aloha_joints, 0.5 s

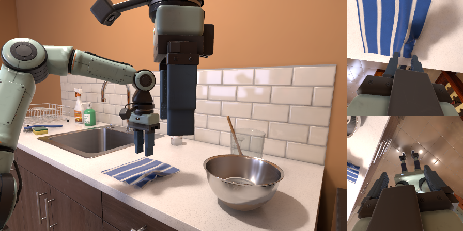R joints -48 23 2 59 -21 107 44, 296 24 273, 0 0 -100, 0 -100 0, 94. L joints -49 -13 -63 97 -29 76 31, 256 421 100, 0 0 -100, 69 -73 0, 35. Torso joints 282. Camera 258 -250 317, 14 98 -15, 99 -14 1
[-0.863, -0.222, -1.107, 1.701, -0.514, 1.321, 0.548, 0.37, -0.836, 0.404, 0.042, 1.031, -0.368, 1.866, 0.771, 1.00, 0.282]

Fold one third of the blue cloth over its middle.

[-0.880, -0.195, -1.117, 1.946, -0.540, 1.096, 0.685, 0.32, -0.837, 0.404, 0.042, 1.030, -0.369, 1.867, 0.771, 1.00, 0.282]
